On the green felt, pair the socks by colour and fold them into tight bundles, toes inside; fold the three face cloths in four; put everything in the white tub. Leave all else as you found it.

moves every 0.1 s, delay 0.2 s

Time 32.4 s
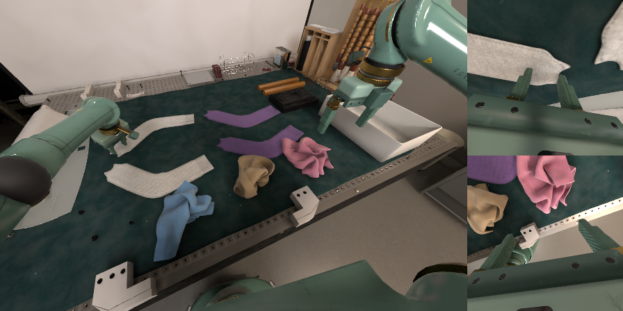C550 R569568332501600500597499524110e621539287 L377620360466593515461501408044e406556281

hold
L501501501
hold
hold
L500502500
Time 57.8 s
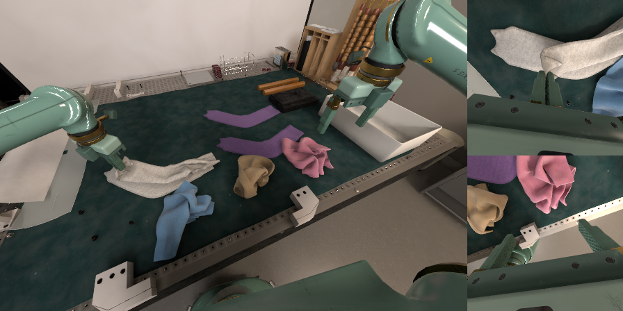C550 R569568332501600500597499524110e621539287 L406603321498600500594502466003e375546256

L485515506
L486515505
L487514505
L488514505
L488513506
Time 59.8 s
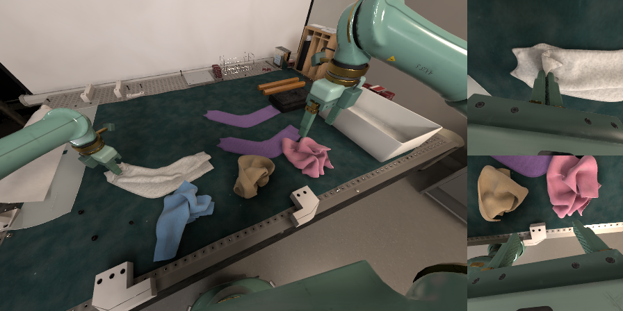C550 R549569331501600500584499555092e609536300 L393618328498600500593502464003e378554258

R467502499500485500496
R467501499500485501500
R468501499501485501496e477496514
R468501500501485500500
R467501501500485500495
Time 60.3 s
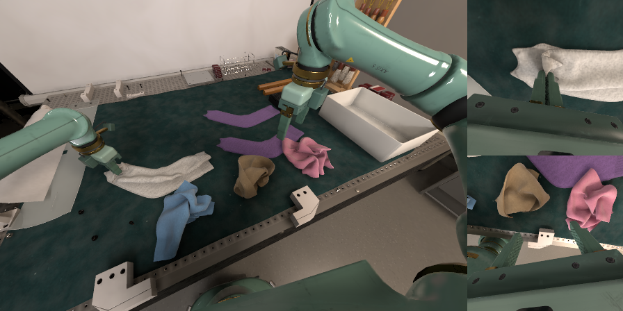C550 R532570331501600500565500576079e596536309 L393618328499600500593502464003e378554258

R467502501500485501500
R468502500500485501496
R468502500500484500500
R467502500501485500496
R465503501501485501500
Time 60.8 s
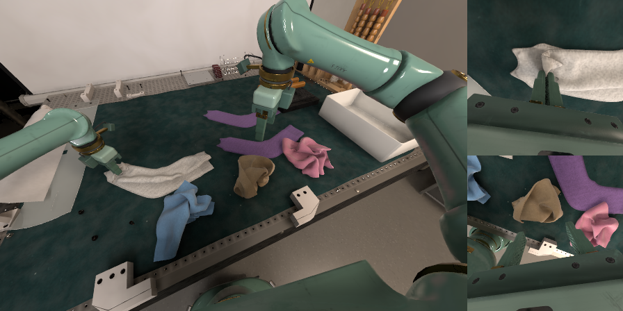C550 R516571331501600500542500591070e581537316 L393618328498600500593502464003e378554258

R464503500500485501495
R465505500500485500500
R466506501501485500496
R466508501501485501500
R465510501500485501496e468507500
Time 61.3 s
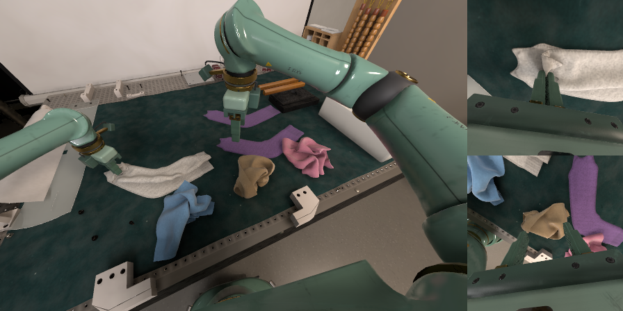C550 R497573332501600500516500599057e563540319 L393618328498600500593502464003e378554258

R465511500500486500500e465507499
R464511501501486500496
R463512501501485501500
R463512501501485501496
R463513500501485501500
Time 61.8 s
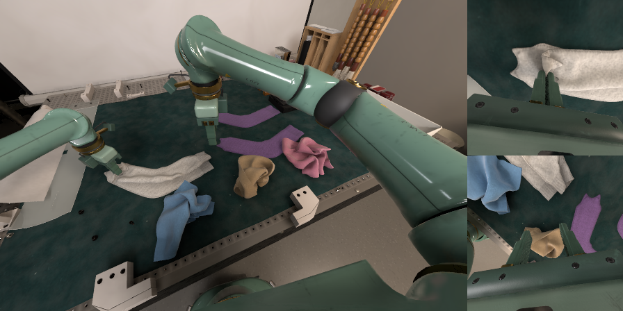C550 R479579332501600500489500599049e544545318 L393618328499600500593502464003e378554258

R465512501501487501500
R477508501500492501500
hold
hold
R501499500501500500500
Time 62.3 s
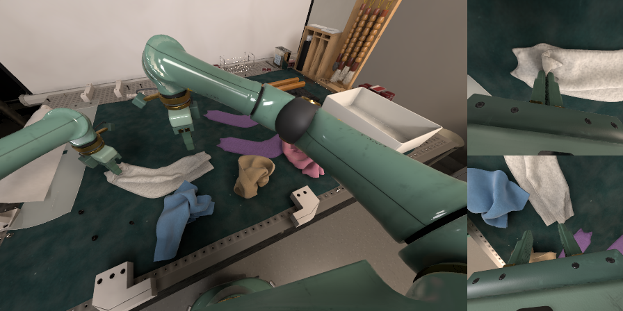C550 R464584333500600500468500595045e530549313 L393618328499600500593501464003e378554258

hold
R500502499501499500503e499506498
R498517499500495500500
R495532499500490500496
R494539499500488500500
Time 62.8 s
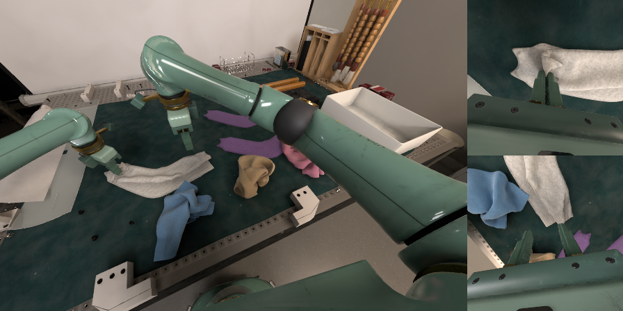C550 R463585333500600501467499594048e529552312 L393618328499600500593501464003e378554258

R495537500500489500496
R496533500500490501500
R495530499501491501500
R496527499501493500500
R497524499501495500500
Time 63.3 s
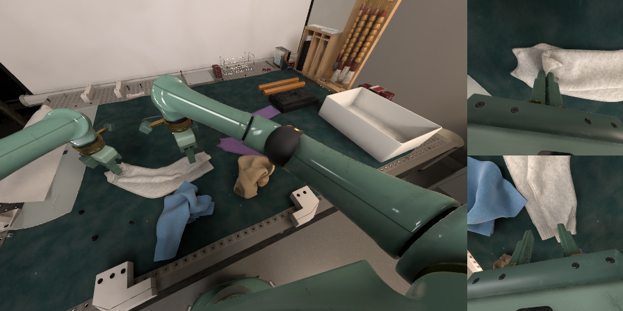C550 R461604333500600500449500586042e526565307 L393618328499600500593502464003e378554258

R498520500500496500500
R499517501
R499515501500498500500
R499514500
R499511500501499501500
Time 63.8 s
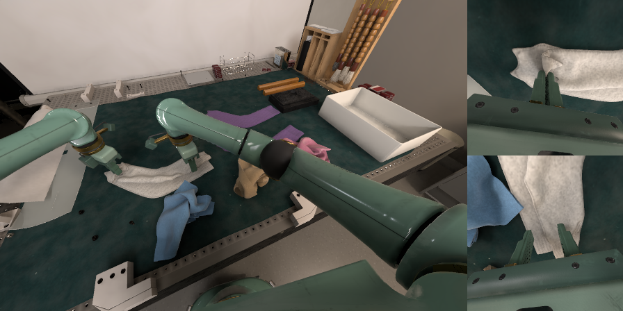C550 R459616333500600500443500582042e524570304 L393618328499600500593502464003e378554258

R500508500
R500504500
R500501500500500500500
hold
hold
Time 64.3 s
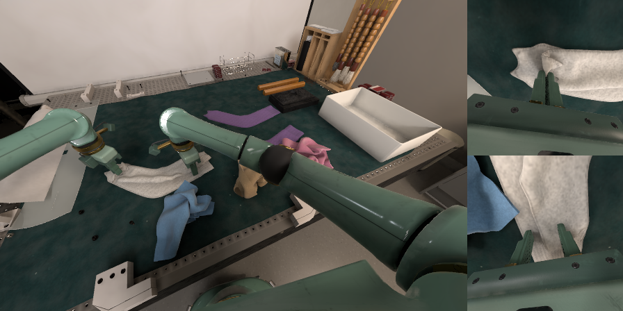C550 R459620333500600501442499581042e524572303 L393618328499600500593501464003e378554258

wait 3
R501500500500500500485
hold
hold
R500499499
R500499499500500500489
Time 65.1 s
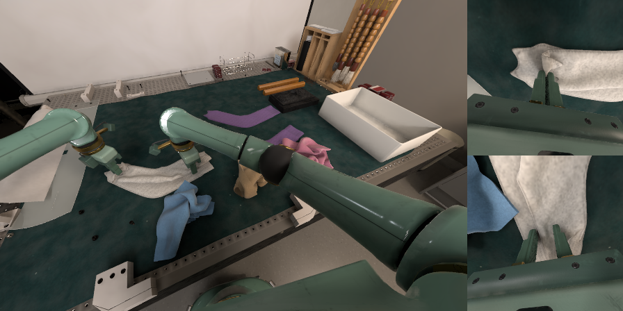C550 R459620334500600501442499581027e524572303 L393618328499600500593501464003e378554258

hold
R500500500500500500497
hold
hold
R500499499500500500494
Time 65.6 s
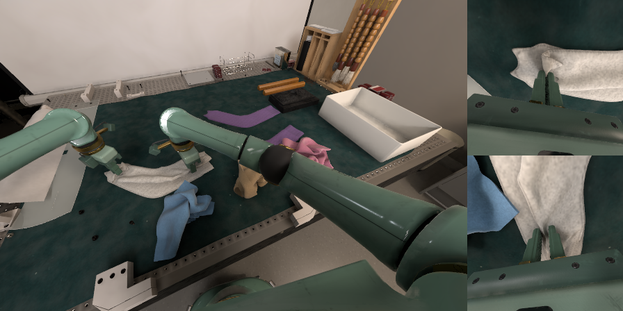C550 R459620334500600501442499581014e524572303 L393618328499600500593501464003e378554258

hold
R500500499500500500503
R500500500500500500495
hold
hold
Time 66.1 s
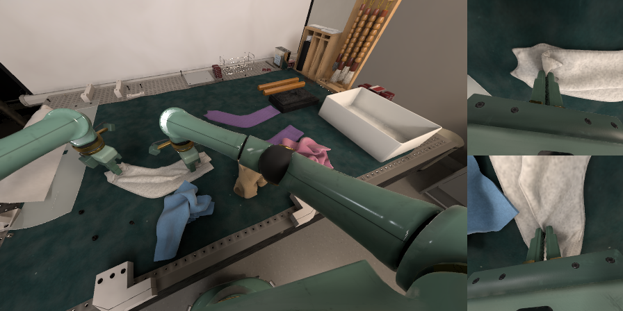C550 R459620333500600501442499581005e524571303 L393618328499600500593501464003e378554258

hold
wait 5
R502495497
R503491495
R504491494
R504493493
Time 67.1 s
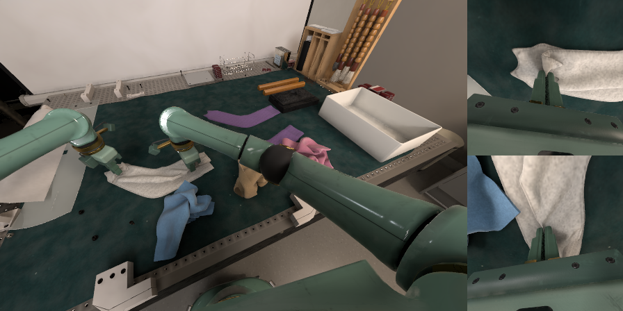C550 R460618333499600501442499581002e525572304 L393618328499600500593501464003e378554258

R505495493
R505496492e505506500
R505498492
R505500492
R505502491
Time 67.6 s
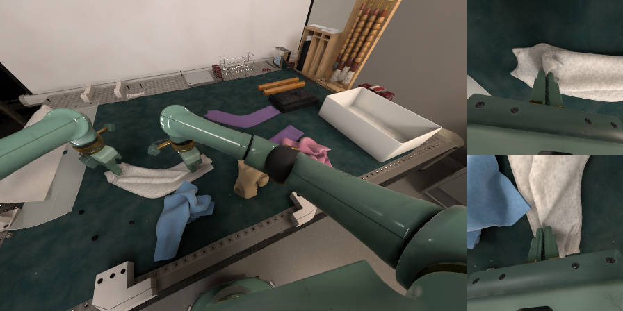C550 R462616329499600501442499581002e528574304 L393618328499600500593501464003e378554258

R506504490
R506506490
R505507491
R503505494
hold
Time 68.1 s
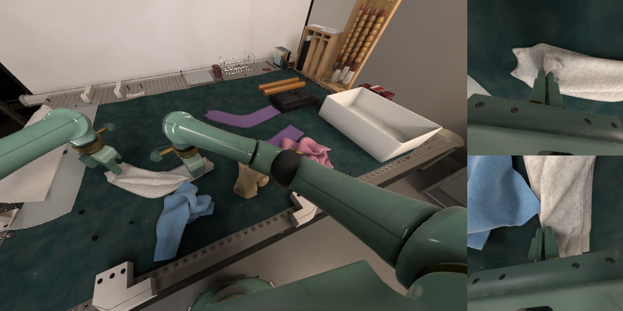C550 R464618324499600501442499581002e532577304 L393618328499600500593501464003e378554258

hold
hold
R500499500500500500514 L500501500500501500514
R500499500500500500518 L500502500500501500517
L499503500500500500500
R500500499500500500505 L498502500500500500510
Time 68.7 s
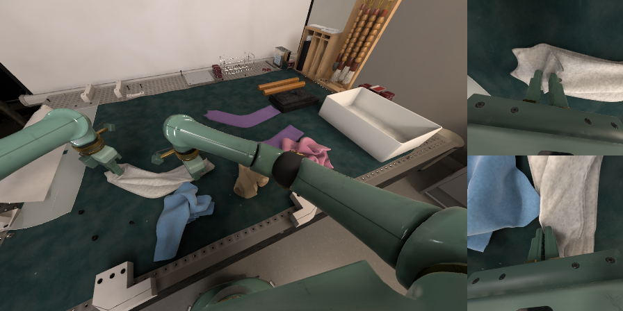C550 R465619324500600500442499581020e532577304 L393619328499600500593501464020e378554258

L498500501
R501498500500500500503 L497499501500500500511
R502492501500502500500 L495497501
R503485501500504500500 L493495502500500500509
R505478501500506500500 L493492502
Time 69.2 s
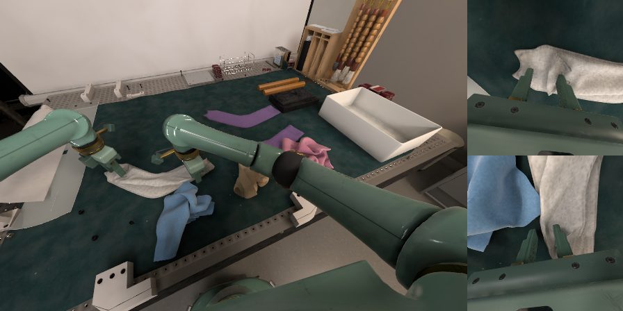C550 R465618324500600500442499582028e533577304 L391619328499600500593501464041e378554258

R507473501500508500504 L494491503501500500506
R509472503500509500500 L495491502
R511474504500510500503 L497492501500500500505
R514476504500511500500 L499493501
R516476503500512499503 L499493501500500500505
